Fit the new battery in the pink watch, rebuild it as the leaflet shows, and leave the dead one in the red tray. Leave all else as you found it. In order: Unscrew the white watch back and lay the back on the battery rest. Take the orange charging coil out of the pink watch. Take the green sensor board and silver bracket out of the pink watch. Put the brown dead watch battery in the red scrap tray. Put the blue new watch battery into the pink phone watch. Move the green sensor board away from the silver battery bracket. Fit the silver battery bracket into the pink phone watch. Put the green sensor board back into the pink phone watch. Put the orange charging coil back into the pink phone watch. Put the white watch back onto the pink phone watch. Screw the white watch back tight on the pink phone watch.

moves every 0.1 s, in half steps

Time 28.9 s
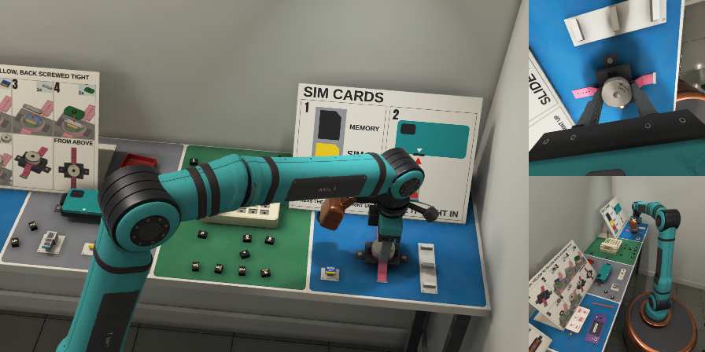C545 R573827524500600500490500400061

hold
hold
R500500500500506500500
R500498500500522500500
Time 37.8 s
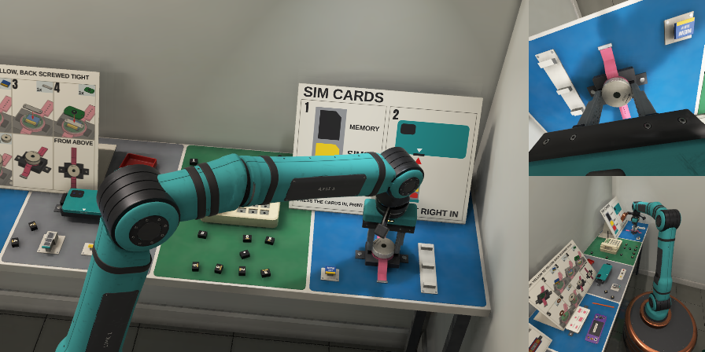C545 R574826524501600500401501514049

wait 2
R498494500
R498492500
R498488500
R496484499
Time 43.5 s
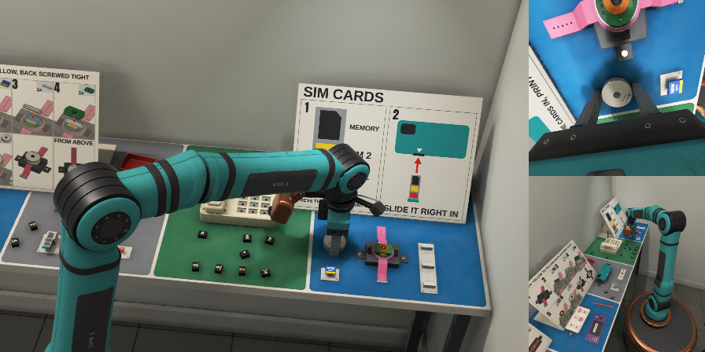C545 R547833533500600500489500401064

hold
hold
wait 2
R496488499
R496480499
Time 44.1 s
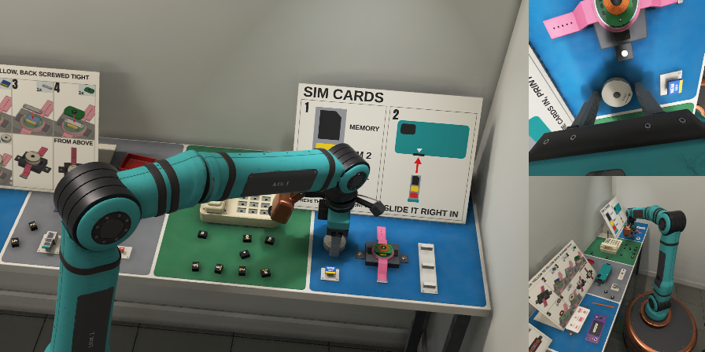C545 R547832533500600500489500401062

R498470500
R500466498
R510460494
R520458486500500500474
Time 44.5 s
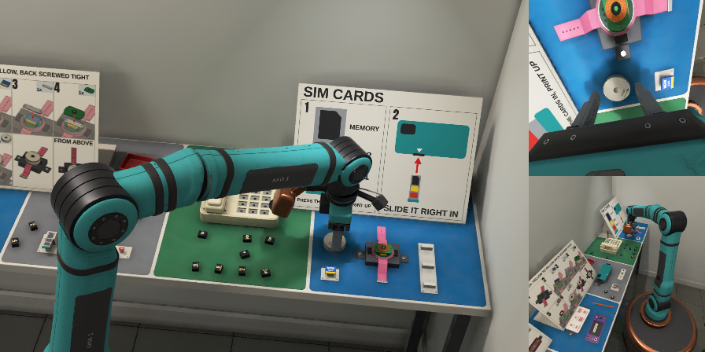C545 R548826532500600500489500401062

R534462477
R547470472
R550482468
R550490470
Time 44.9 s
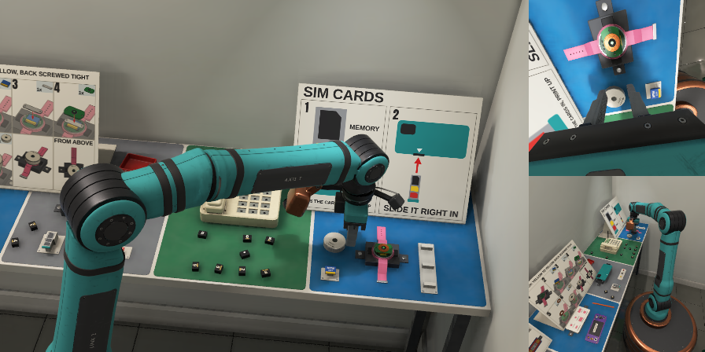C545 R555822528500600500489500401036

R538496478
R526498483
hold
hold
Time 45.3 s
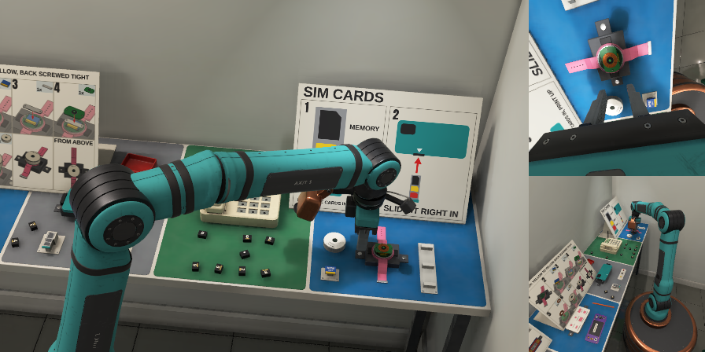C545 R561822525499600500489500401036

hold
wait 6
R511498498
R524498495
R541502493
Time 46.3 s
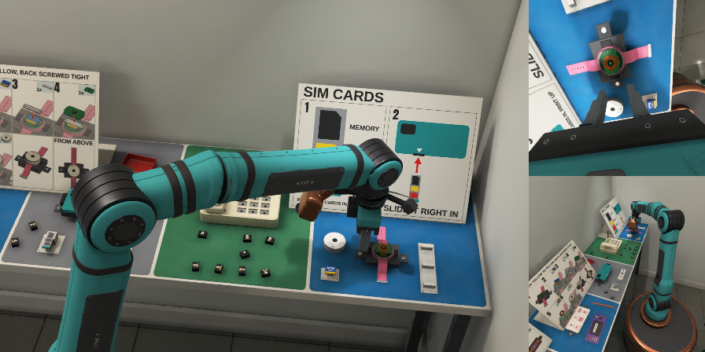C545 R563822525500600500489500401036

R551502491
R549504493
R543504493
R528504496
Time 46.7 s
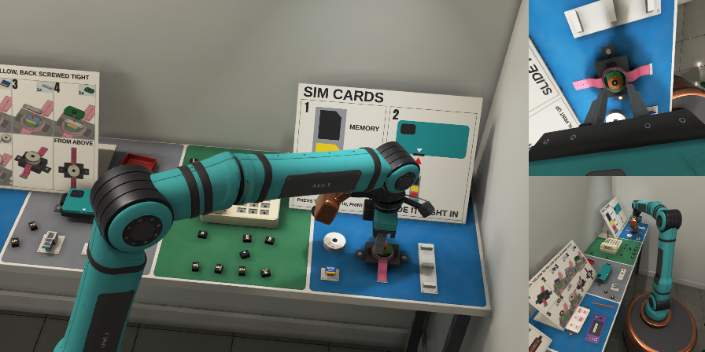C545 R571823524499600500489500401036

R517502498
hold
hold
hold
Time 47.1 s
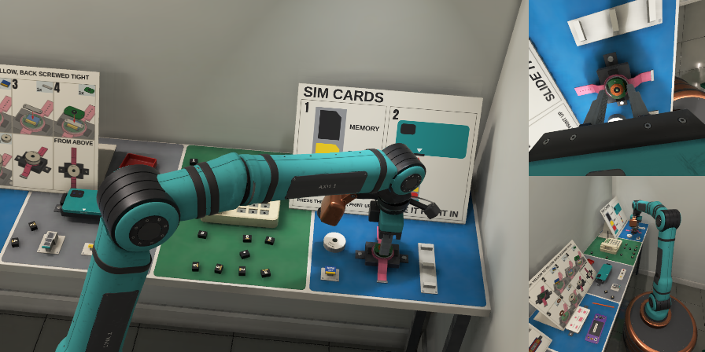C545 R573824524500600500489500401036

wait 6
R498500500500500500494
R498504500
R498506500
R498508498
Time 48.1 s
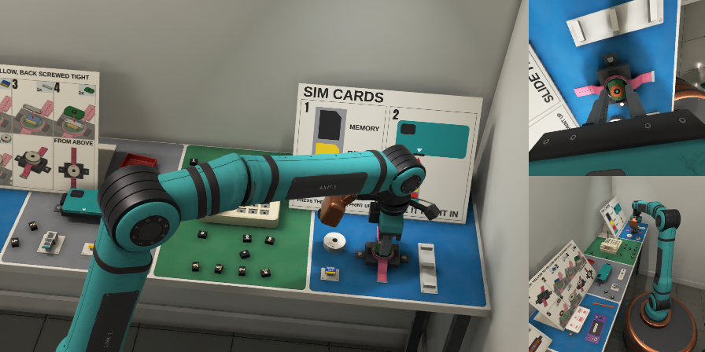C545 R574825524500600500489500401030

hold
hold
hold
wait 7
R498496502500500498497
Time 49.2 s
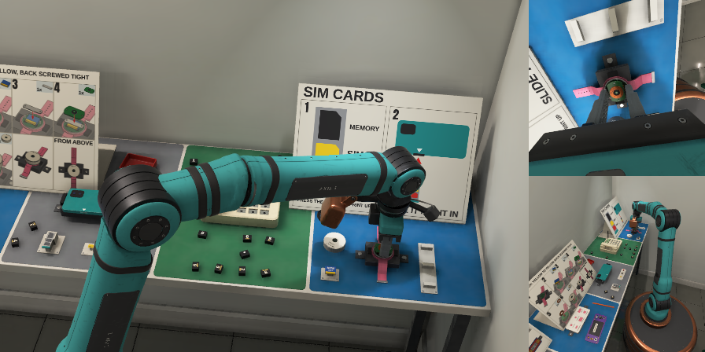C545 R574826524500600500489500401030

hold
R496496501500500500497
hold
R498498500500500500497
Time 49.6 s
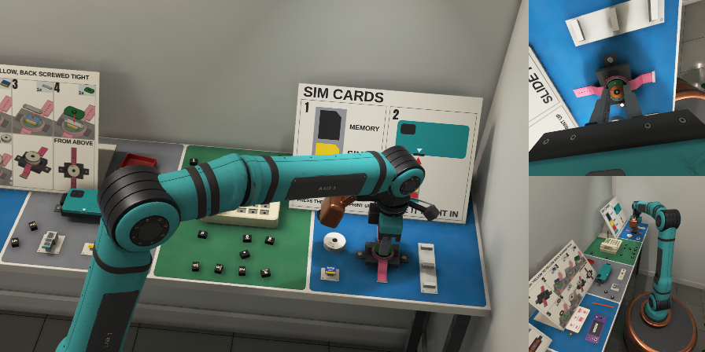C545 R573826524500600500489500401024

hold
R498498500500500500497
hold
hold
hold
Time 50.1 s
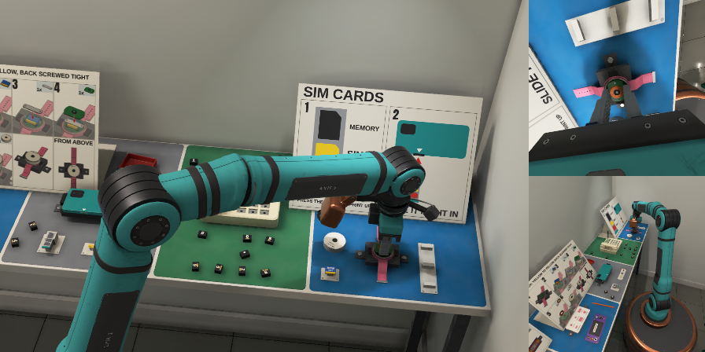C545 R574826524500600500489500401023

R498496500500500498497
hold
hold
hold
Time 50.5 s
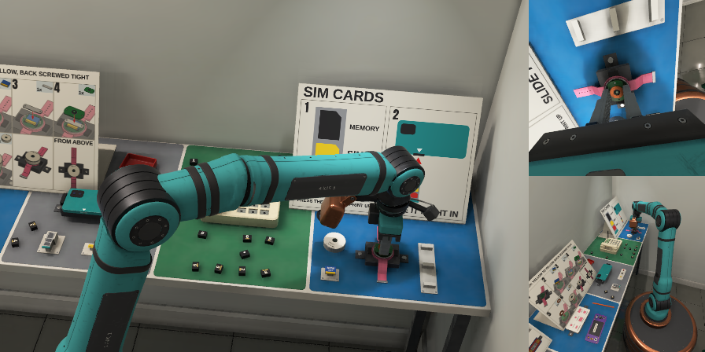C545 R574826524500600500489500401023

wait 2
R496496499
R496494499
R496492499
R498488500
R498486498
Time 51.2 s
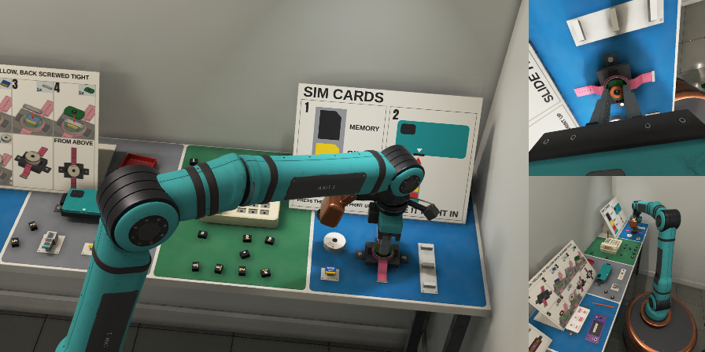C545 R573825524500600500489500401023

R500484498
R504484501
R510486502
R521490505
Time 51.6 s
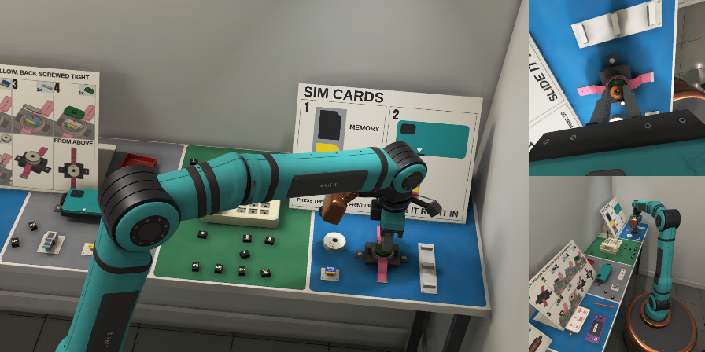C545 R574823524500600500489500401023

R533492508
R545496510
R553500512
R557504513
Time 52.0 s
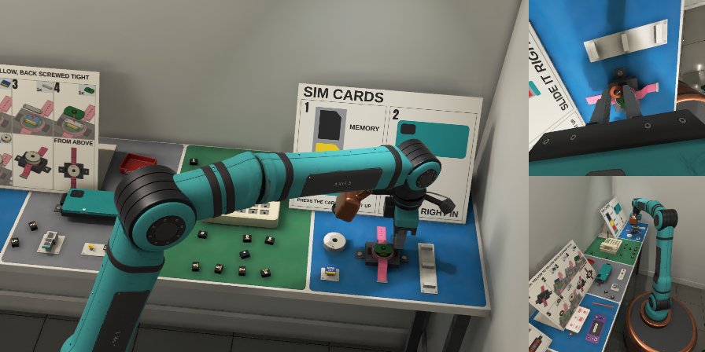C545 R583823526500600500489500401023

R558506513
R560508514
R558510513
R553514512
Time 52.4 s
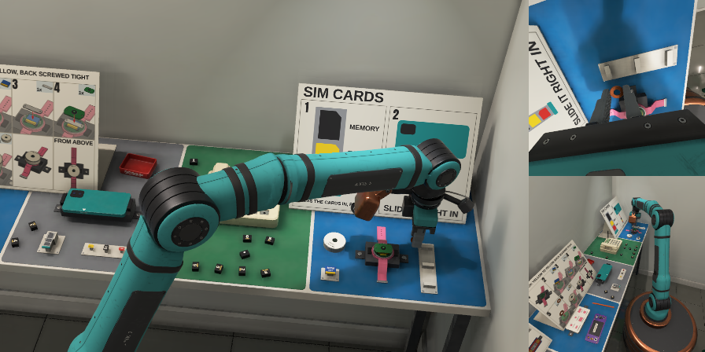C545 R593825529500600500489500401023

R545514510
R533512508
R523512505
hold
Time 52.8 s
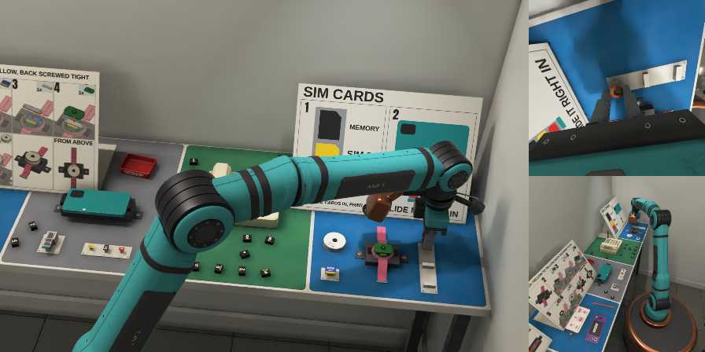C545 R599828530500600500489500401023

R504502499
hold
hold
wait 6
R496502499
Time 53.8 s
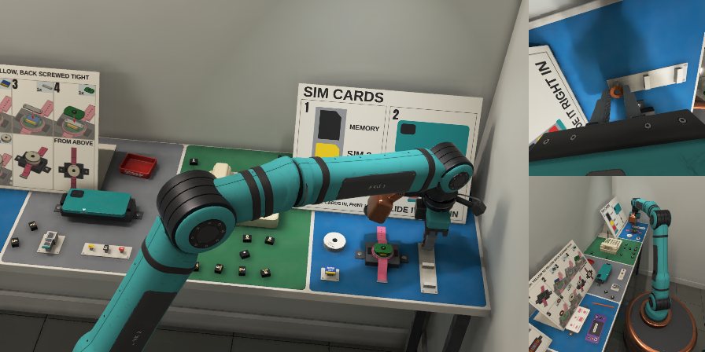C545 R600828530500600500489500401023

R496508499
R498510500
R498508500
R498504500
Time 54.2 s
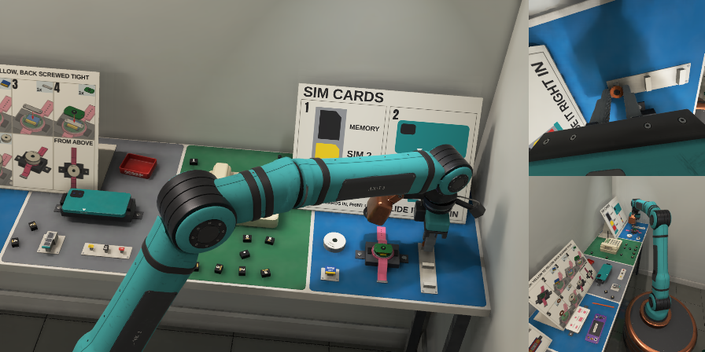C545 R600830530500600500489500401023

hold
R498500500
R498498500
hold
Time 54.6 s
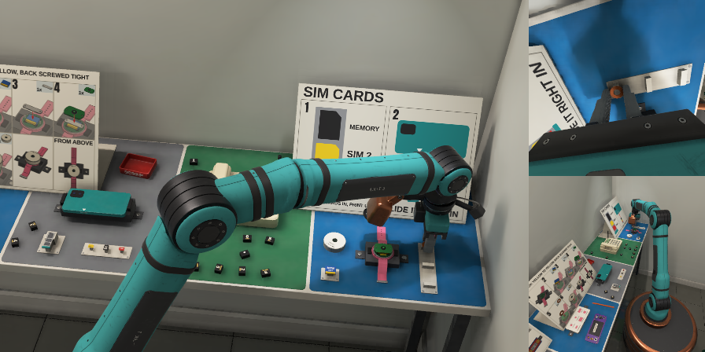C545 R600830530500600500489500401023

hold
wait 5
R496498499500500500514
R496498499500500500511
hold
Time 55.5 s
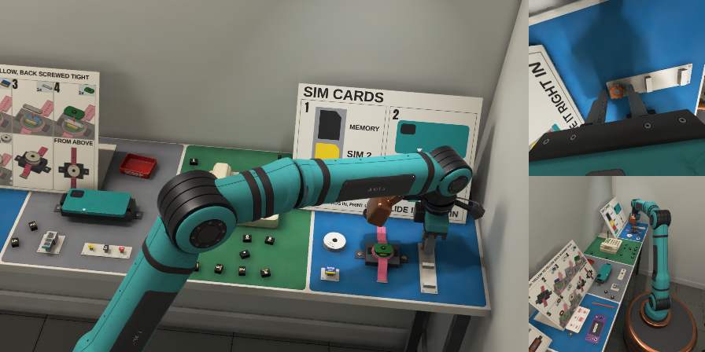C545 R600831530500600500489500401034

R498496500
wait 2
R498492500
R498488500
R498480500
R496474499
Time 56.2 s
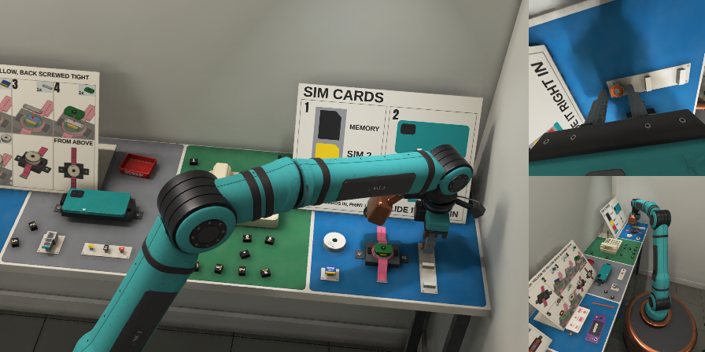C545 R600830530500600500489500401034

R488474497
R481476496
R465478492
R451480489
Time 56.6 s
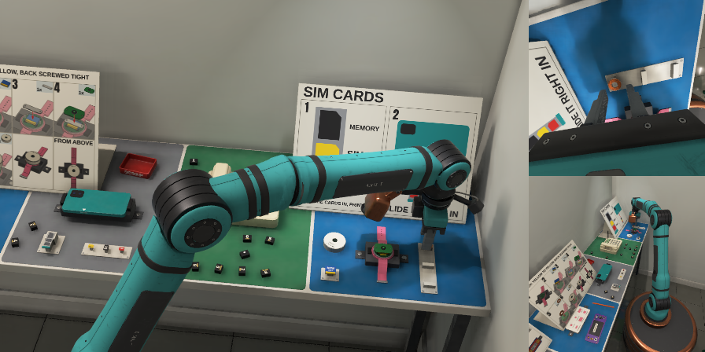C545 R597826529500600500489500401034

R438480486
R429484486
R425486485
R426490483
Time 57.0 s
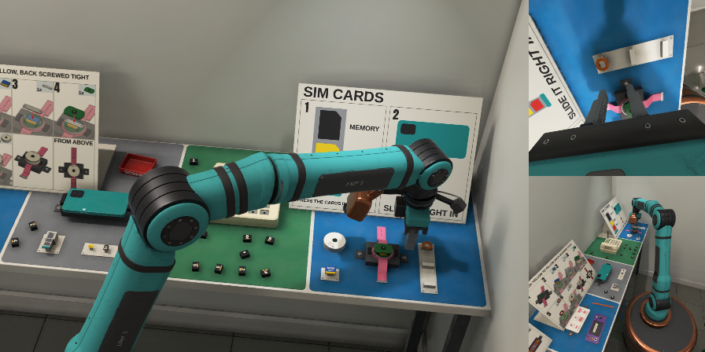C545 R586823527501600500489500401034

R430494484
R438498486
R451502489
R467506492
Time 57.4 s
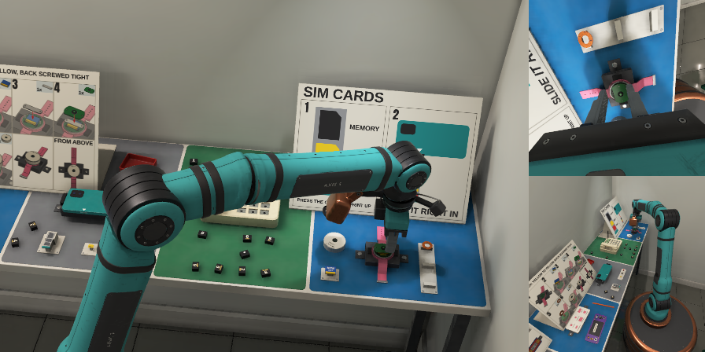C545 R576823524501600500489500401034

R481510496
R488514497
R494514499
R498510500
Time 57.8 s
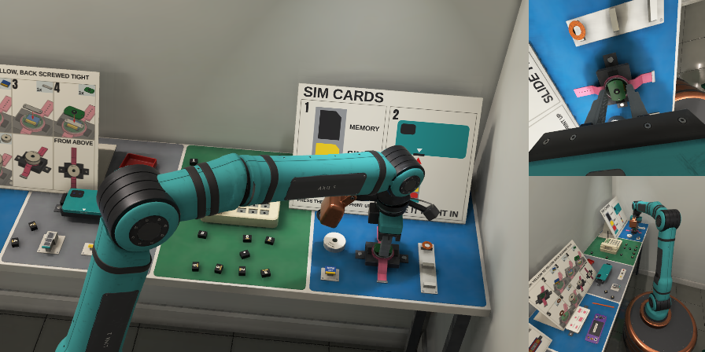C545 R573825524500600500489500401034

hold
hold
hold
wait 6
R496498499500500500496
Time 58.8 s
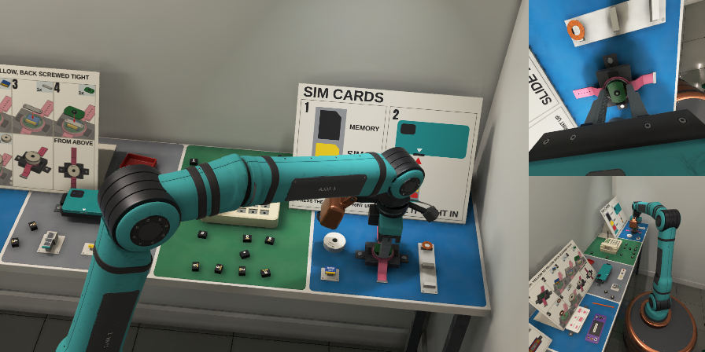C545 R574827524500600500489500401034

hold
R497498497500500500497
hold
R498496500500500500497
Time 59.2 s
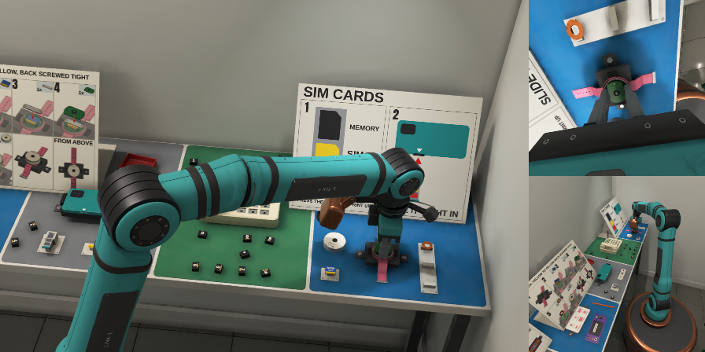C545 R573827524500600500489500401028

hold
R498496500500500500497
hold
R498498500500500500497
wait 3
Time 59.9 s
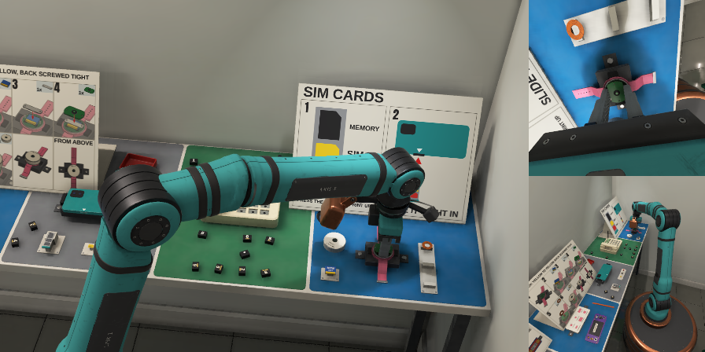C545 R574827524500600500489500401025

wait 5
R496494499
hold
R498490500
R498490500
R498484500
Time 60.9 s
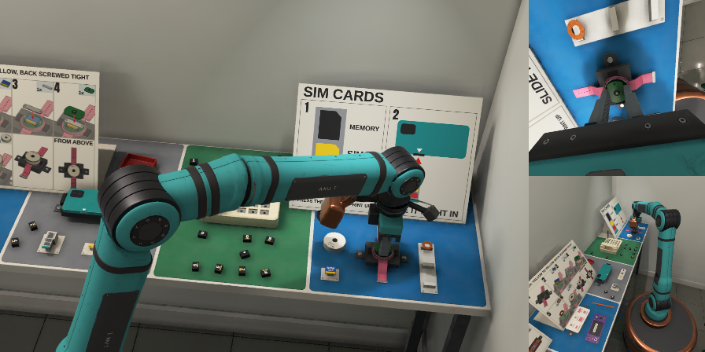C545 R573826524500600500489500401025

R498482498
R503482497
R509486496
R520490492
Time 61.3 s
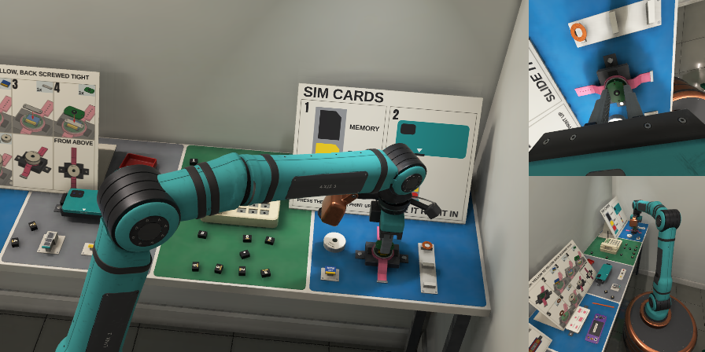C545 R574824523500600500489500401025

R531494489
R540496485
R549498484
R553502481
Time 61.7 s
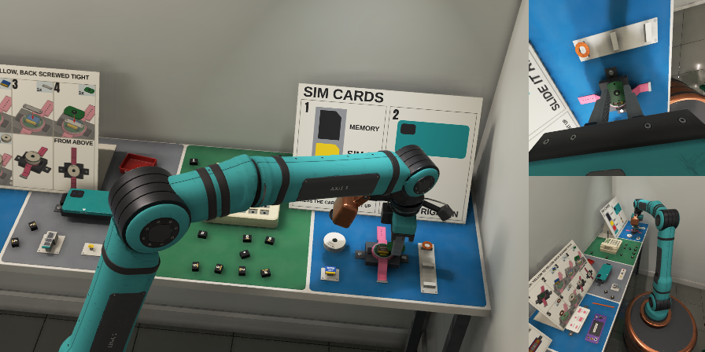C545 R581823521500600500489500401025

R558506480
R556508478
R553510481
R549512484
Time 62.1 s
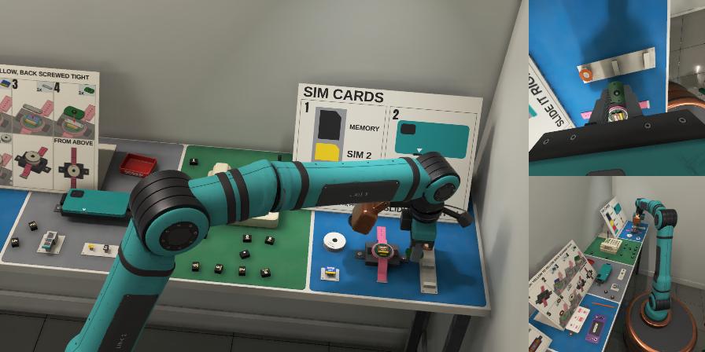C545 R590825519499600500489500401025

R542514485
R531514489
R520512492
R511514496
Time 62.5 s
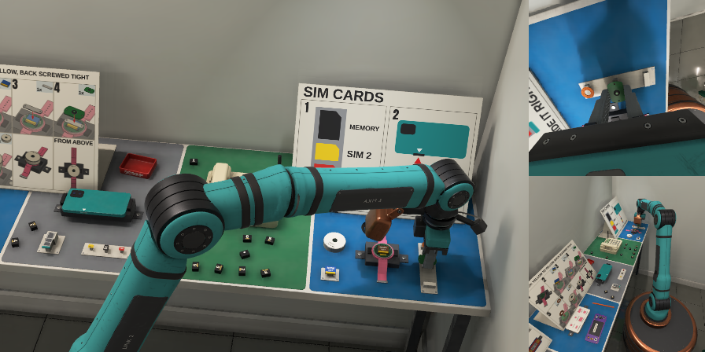C545 R598828516500600500489500401025

R503512497
R500508498
R498502500
hold
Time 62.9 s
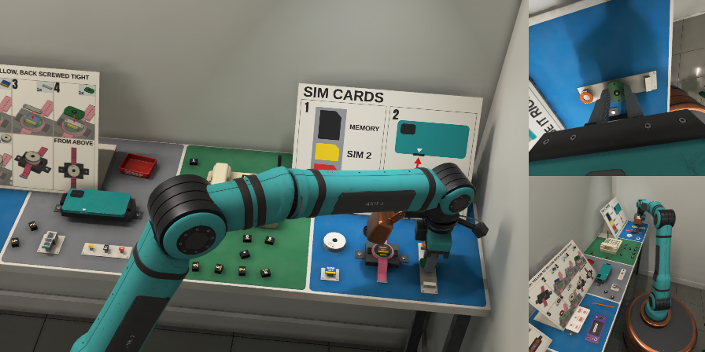C545 R598830516500600500489500401025

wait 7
R496498499
R496500499
R496502499
hold
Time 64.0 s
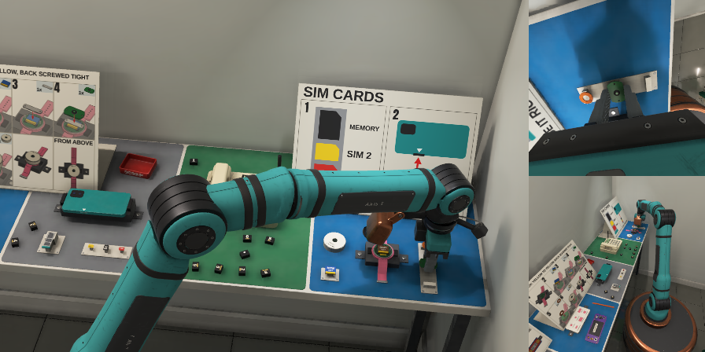C545 R598831516500600500489500401025

hold
hold
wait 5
R498498500500500500510
hold
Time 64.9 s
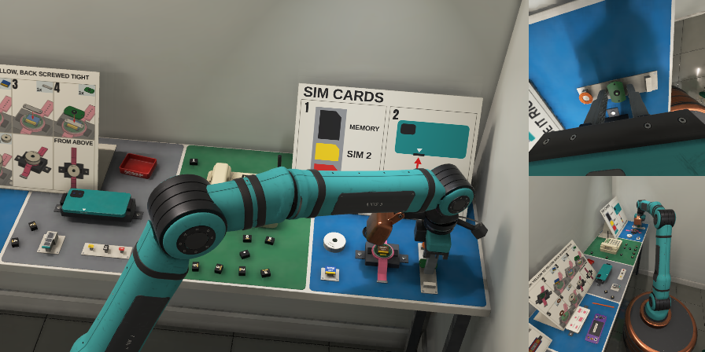C545 R598831516500600500489500401035

hold
hold
R496492499
R496488499
R498480500
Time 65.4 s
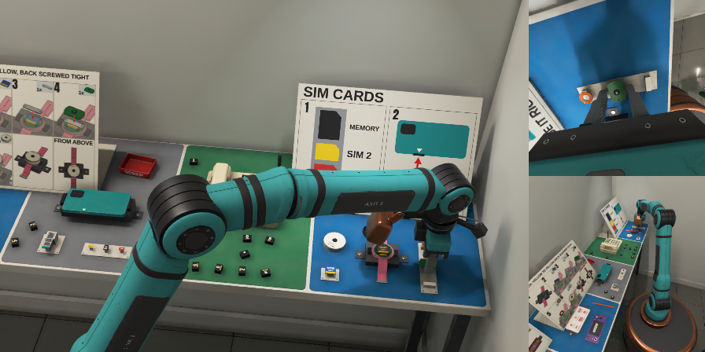C545 R598830516500600500489500401035

R498474500
R491472502
R481474504
R467476509
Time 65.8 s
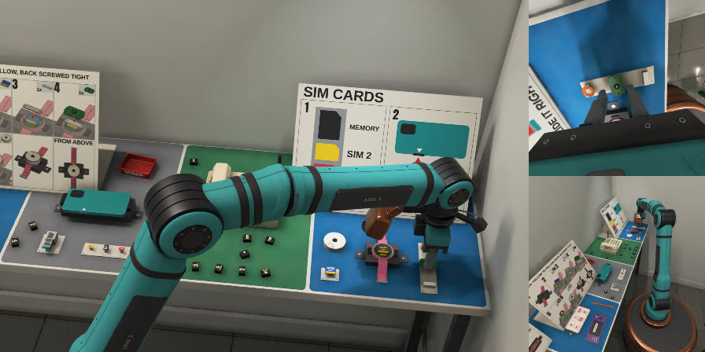C545 R597826517500600500489500401035

R454476512
R443478518
R436480520
R432484521
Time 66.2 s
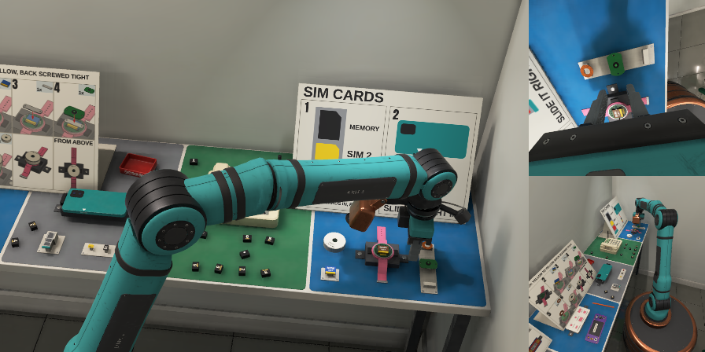C545 R587823519500600500489500401035

R432490521
R434494520
R441500517
R454504514
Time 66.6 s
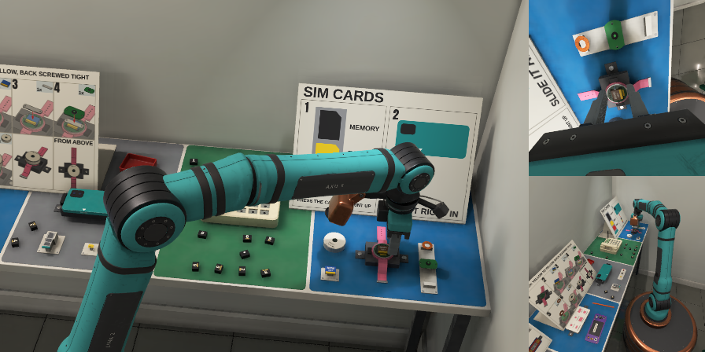C545 R578822522500600500489500401035

R465510508500500500497
R481510504
R490512500500500500497
R496508499
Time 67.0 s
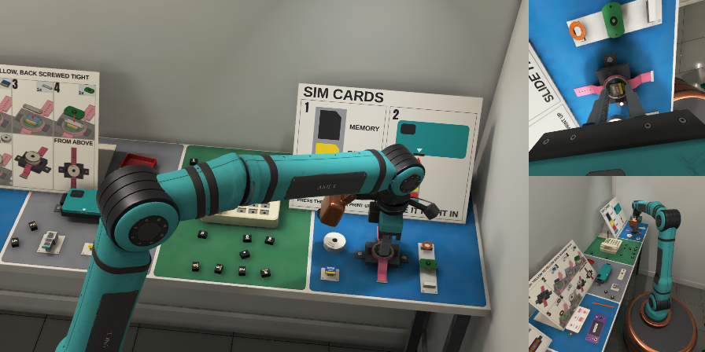C545 R573825524500600500489500401029

hold
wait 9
R498502500
R498506500
R498508500
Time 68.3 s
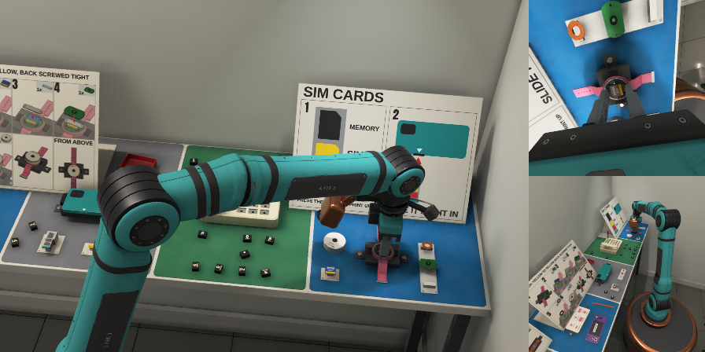C545 R574826524500600500489500401029

R498506502
R498504502
hold
hold
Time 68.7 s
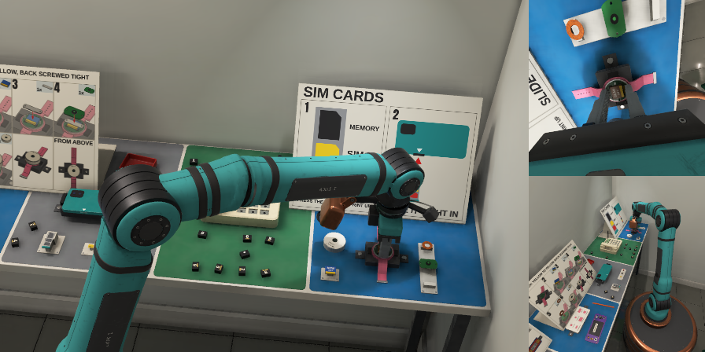C545 R574827524500600500489500401029

hold
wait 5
R498496498500500500497
hold
R497496497500500500497
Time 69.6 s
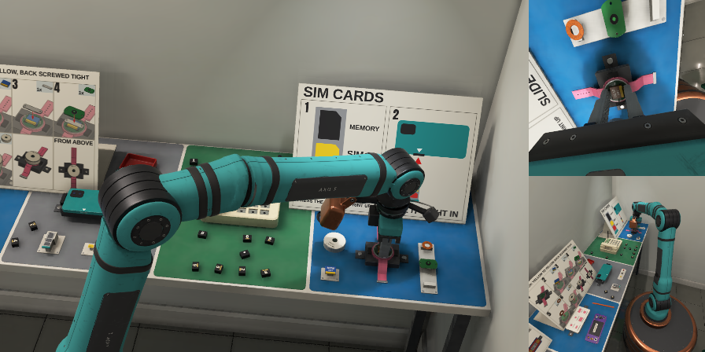C545 R574827524500600500489500401026

hold
R496496499500500500497
hold
R498498500500500500497
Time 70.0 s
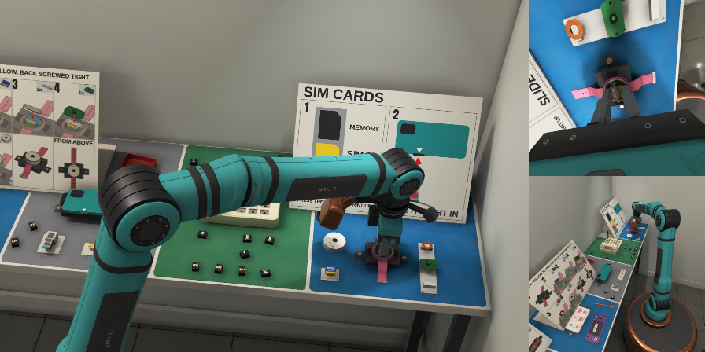C545 R573827524500600500489500401020

hold
R498498500500500498497
hold
hold
hold
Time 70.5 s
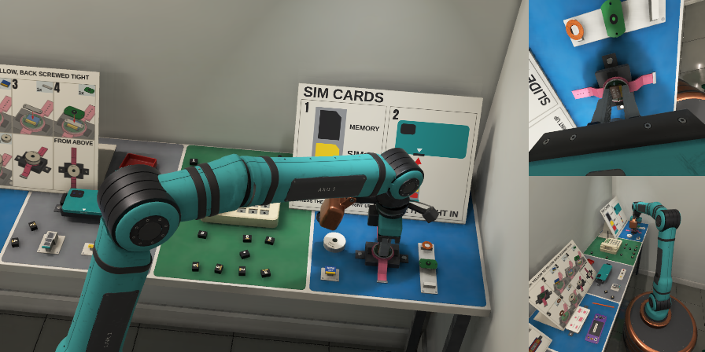C545 R573827524500600500489500401019

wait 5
R498496500
R498494500
R498490500
R498488500
R498482500
R498480500
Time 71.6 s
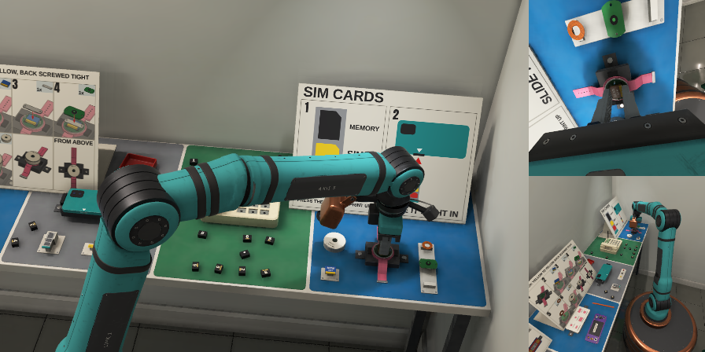C545 R574826524500600500489500401019

R498482500
hold
hold
hold
